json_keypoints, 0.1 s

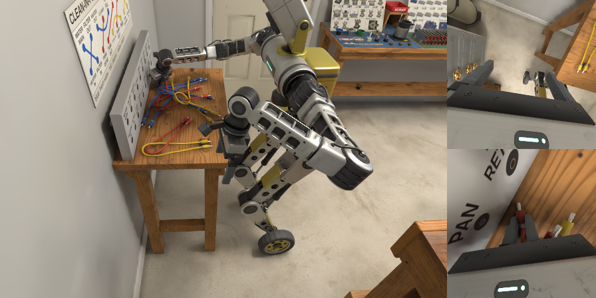R 558 -435 795, 29 -37 -88, -79 -61 0, 16. L 337 380 1011, 20 0 -98, 0 -100 0, 110. Base. Camera 442 920 1590, -14 -71 -69, -99 15 4
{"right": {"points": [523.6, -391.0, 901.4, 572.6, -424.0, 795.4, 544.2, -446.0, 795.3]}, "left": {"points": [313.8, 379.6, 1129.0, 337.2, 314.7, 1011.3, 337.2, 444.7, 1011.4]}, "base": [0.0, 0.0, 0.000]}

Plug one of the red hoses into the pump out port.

{"right": {"points": [518.6, -386.0, 919.9, 562.1, -422.9, 813.9, 546.6, -435.5, 813.8]}, "left": {"points": [313.8, 379.4, 1129.1, 337.2, 314.5, 1011.4, 337.3, 444.5, 1011.5]}, "base": [-0.2, 0.0, 0.000]}
